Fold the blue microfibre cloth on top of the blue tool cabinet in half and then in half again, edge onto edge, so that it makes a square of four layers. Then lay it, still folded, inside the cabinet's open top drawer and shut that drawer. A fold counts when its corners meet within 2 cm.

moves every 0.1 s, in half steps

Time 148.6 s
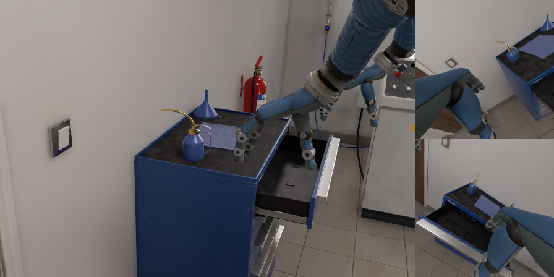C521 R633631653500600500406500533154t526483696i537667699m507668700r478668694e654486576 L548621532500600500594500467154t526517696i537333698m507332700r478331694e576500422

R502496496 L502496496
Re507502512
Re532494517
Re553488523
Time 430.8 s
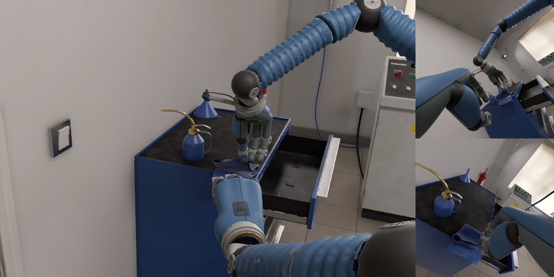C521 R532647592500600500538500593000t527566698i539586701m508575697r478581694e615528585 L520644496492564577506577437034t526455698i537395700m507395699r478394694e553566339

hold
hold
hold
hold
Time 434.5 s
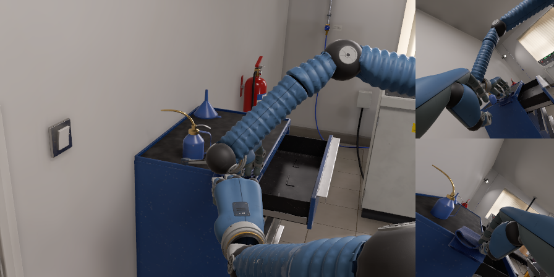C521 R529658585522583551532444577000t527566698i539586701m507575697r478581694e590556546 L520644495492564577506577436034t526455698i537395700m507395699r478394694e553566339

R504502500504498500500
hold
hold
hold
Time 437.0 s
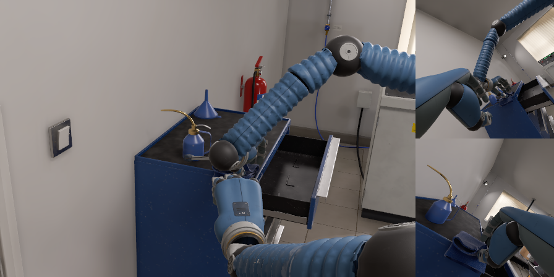C521 R531655593522582553531443576027t527548698i537601699m507601699r478602694e591553549 L520644495492564577506577437034t526455698i537395700m507395699r478394694e553566339

hold
hold
hold
hold
R505498503495498502500
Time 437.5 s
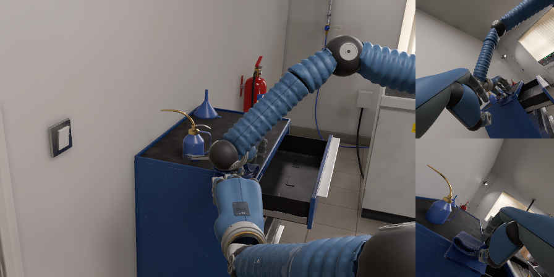C521 R531655593522582553531443576027t527548698i537601699m507601699r478602694e591553549 L520644496492564577506577437034t526455698i537395700m507395699r478394694e553566339

R508498506489498506500
R510496511479500508500
R511496514471500511500
R508496515465502513500
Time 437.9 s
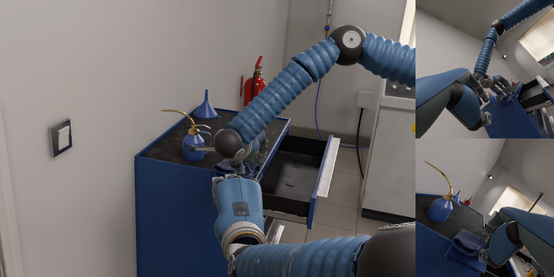C521 R532656594517589543533454583027t527548698i537601699m507601699r478602694e594547555 L520644496492564577506577437034t526455698i537395700m507395699r478394694e553567339

R510498516463500514500
R510498516462502515500
R510496516463500514500
R511496514465502514500
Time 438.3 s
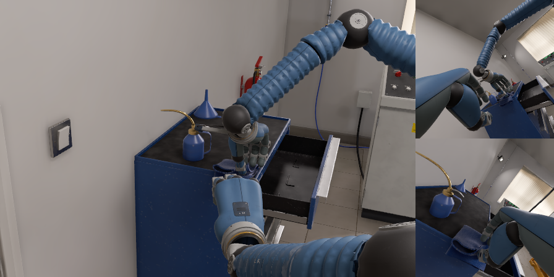C521 R533657595508597522536477590027t527548698i537601699m507601699r478602694e602538570 L520644496492564577506577437034t526455698i537395700m507395699r478394694e553567339

R510496511468500512500
R508498511474500508500
R506498507481500507500
hold
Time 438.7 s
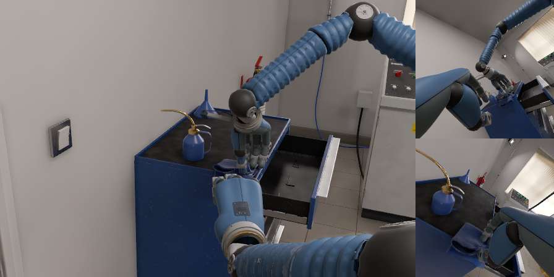C521 R533657596503600507537492593027t527548698i537601699m507601699r478602694e609534581 L520644496492564577506577437034t526455698i537395700m507395699r478394694e553567339

hold
hold
hold
hold
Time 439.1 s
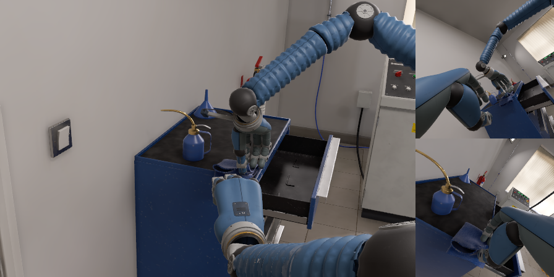C521 R533657596503600507537493593027t527548698i537601699m507601699r478602694e610533582 L520644496492564577506577437034t526455698i537395700m507395699r478394694e553566339

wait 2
Rt500505500i500496500m500495500r500495500
R503498499
Rt500505500i500496500m500495500r500494500
R504500497t500504500i500496500m500495500r500494500
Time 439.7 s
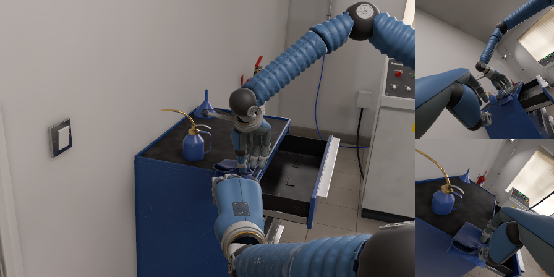C521 R533657596503600507537493593017t527553698i537597700m507596699r478596694e610534582 L520644496492564577506577437034t526455698i537395700m507395699r478394694e553566339

R503498499t500504500i500496500m500495500r500494500
R502498496t500504500i500495500m500495500r500494500
R501498498t499504500i500495500m500495500r500494500
Rt499505500i500495500m500495500r500494500
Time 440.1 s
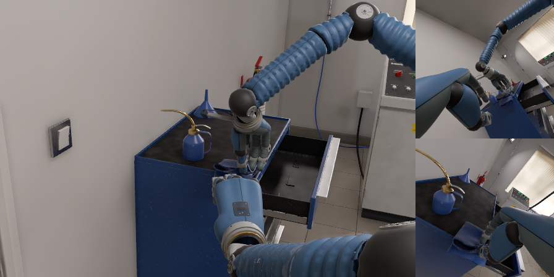C521 R533657595503600507537493593006t526558698i537591700m507589700r478588694e610534582 L520644496492564577506577437034t526455698i537395700m507395699r478394694e553566339

R503500499t500505500i500495500m500495500r500494500
R503498499t500505500i500495500m500495500r500494500
R504498497t500506500i500494500m500494500
Rt500505499i500493499m500494499
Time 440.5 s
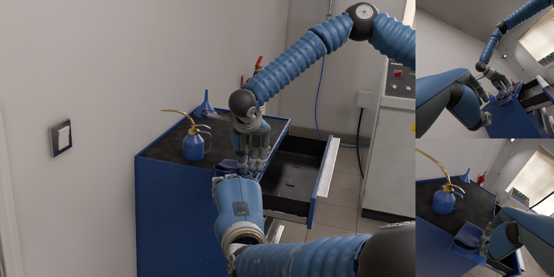C521 R533657595503600507537493593000t526560699i537588701m507584700r478581694e610534581 L520644496492564577506577437034t526455698i537395700m507395699r478394694e553566339

Rm500498499
Rt501518494i499489496m501495497
Rt503530490i499483494m501492496
Rt504539485i498478491m501490495
hold
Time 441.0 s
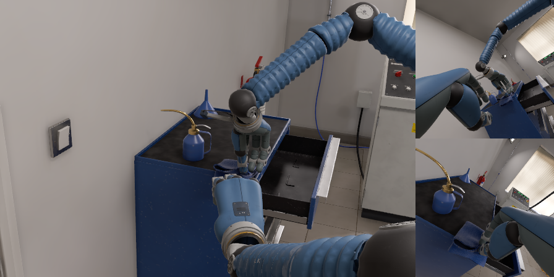C521 R533657595503600507537493593000t526562699i537586701m507581699r478581694e610534581 L520644496492564577506577437034t526455698i537395700m507395699r478394694e553566339

hold
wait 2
R504490502
R503480504
R503472504
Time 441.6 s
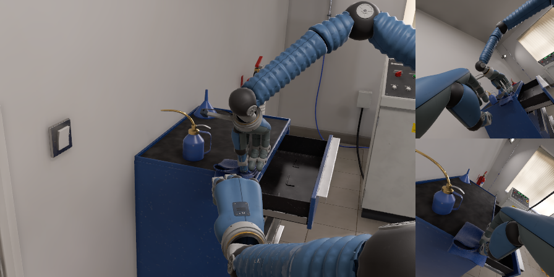C521 R533656595503600507537493593000t526562699i536586701m507581699r478581694e610533581 L520644496492564577506577437034t526455698i537395700m507395699r478394694e553567339

R503470504
R504472502501500498500
R504472502505500498500
R504472502511500494500
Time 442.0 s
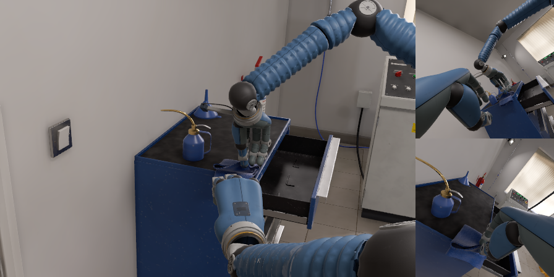C521 R533651595503600508537491592000t526562699i536586701m507581699r478581694e611531581 L520644496492564577506577437034t526455698i537395700m507395699r478394694e553566339

R504472502516502494500
R502474501519502493500
R504480502516502494500
R504488502511500496500
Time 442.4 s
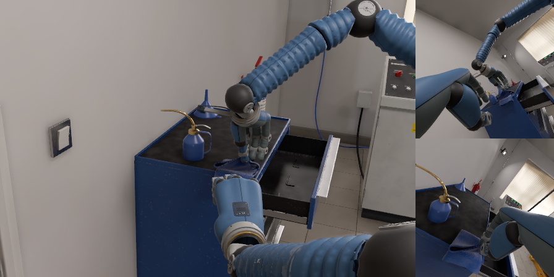C521 R533647596508598518537481591000t526563699i536586701m507581699r478581694e608530575 L520644495492564577506577437034t526455698i537395700m507395699r478394694e553566339

hold
hold
hold
hold
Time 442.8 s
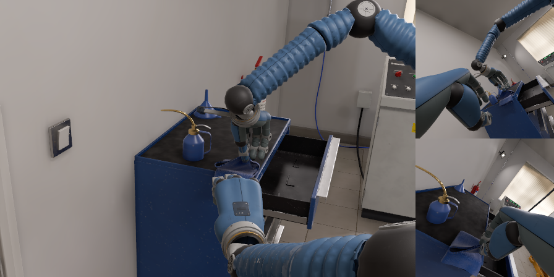C521 R533647596508598519537479591000t526563699i536586701m507581699r478581694e607531574 L520644496492564577506577437034t526455698i537395700m507395699r478394694e553566339

R508498493505500498500
R511500485511500496500
R515502476516500494500
R518504475519500493500
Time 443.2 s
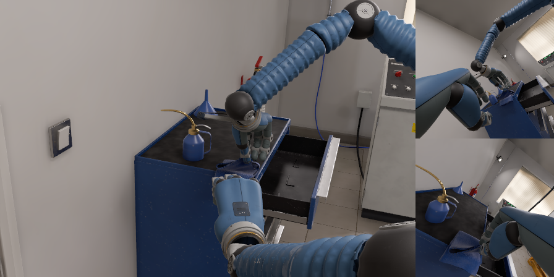C521 R535647593510596525537473589000t526563699i536586701m507581699r478581694e605531570 L520644496492564577506577437034t526455698i537395700m507395699r478394694e553566339

R516508474519500491500
R513510477521500492500
R508514477521500492500
R506514478519500491500
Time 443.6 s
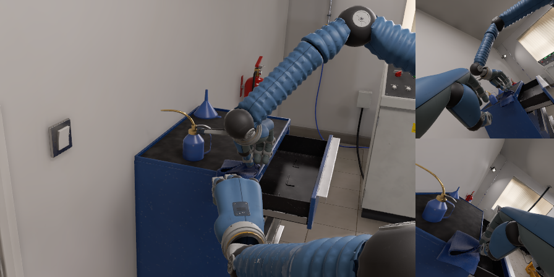C521 R537649590515592537535460585000t526563699i536586701m507581699r478581694e600535562 L520644496492564577506577437034t526455698i537395700m507395699r478394694e553566339

R503518479519500491500
R500518482519500491500
R500522482519500491500
R497520483519498493500
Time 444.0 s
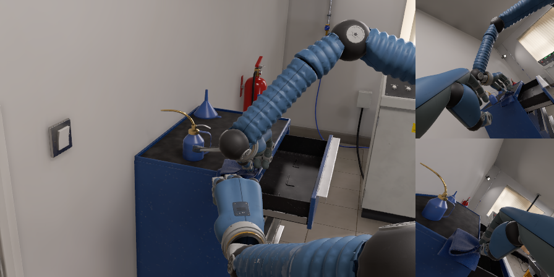C521 R536653587520586547532448579000t526563699i536586701m507581699r478581694e595543553 L520644496492564577506577436034t526455698i537395700m507395699r478394694e553566339

R498518486518498495500
R498514490515498496500
R499508493
hold
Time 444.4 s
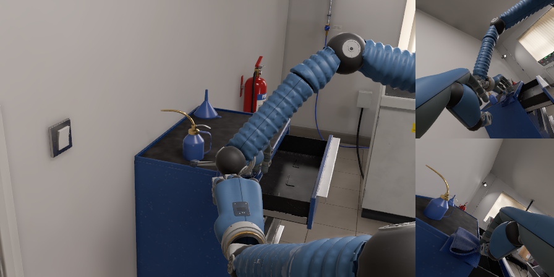C521 R535655585522581554530441575000t526563699i536586701m507581699r478581694e591550546 L520644495492564577506577436034t526455698i537395700m507395699r478394694e553566339

hold
hold
R505496504497496501500t504535486i500478491
R503496508497490501500t503521491i501490495m500501498r500509501
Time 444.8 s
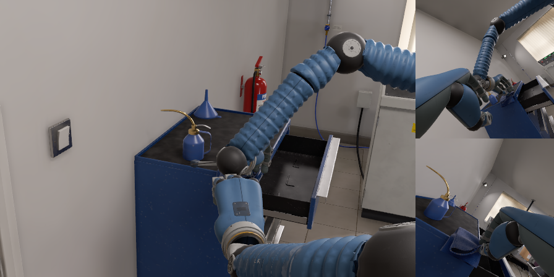C521 R535655585521581554529442576000t526563699i537586701m507582699r478581694e591550546 L520644496492564577506577437034t526455698i537395700m507395699r478394694e553566339

R504494511496486500500t501492498i501511499m500514500r500521501
R506494511496486500500t500475500i499522500m500533502r501526500
R507494510495486502500t500468501i499527500m501528501r500527500
R505494509495486502500t500476501i500520500m500518500r500516499
